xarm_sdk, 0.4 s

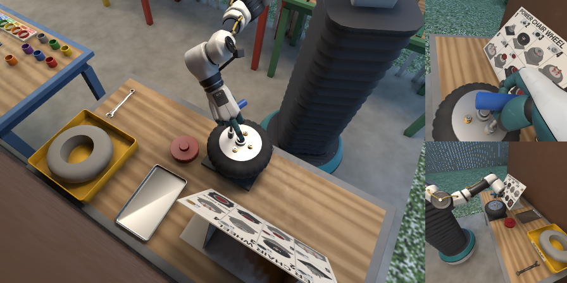R 483 -428 210, -7 33 -94, 91 42 8, 5, tips 19 51 115, 20 37 80, 4 106 126, -9 36 58, -24 37 53. Base. Camera 961 -440 887, -51 -7 -86, -13 99 -1
arm.set_servo_cartesian([482.6, -428.3, 210.5, 175.4, -19.3, 116.3])
arm.set_gripper_position(47)
arm.move_thumb(18.9, 51.1, 115.1)
arm.move_index(20.5, 37.0, 80.1)
arm.move_middle(3.9, 105.8, 125.5)
arm.move_ring(-9.0, 35.8, 57.9)
arm.move_little(-23.8, 37.1, 53.4)
base.move(0.0, 0.0, 0.0)

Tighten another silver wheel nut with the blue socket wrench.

arm.set_servo_cartesian([485.6, -427.9, 208.5, 175.4, -19.3, 109.3])
arm.set_gripper_position(0)
arm.move_thumb(21.9, 70.0, 104.1)
arm.move_index(18.5, 31.7, 77.6)
arm.move_middle(3.9, 105.5, 125.5)
arm.move_ring(-9.1, 39.1, 56.8)
arm.move_little(-21.6, 36.6, 51.2)
base.move(-0.2, 0.0, 0.0)
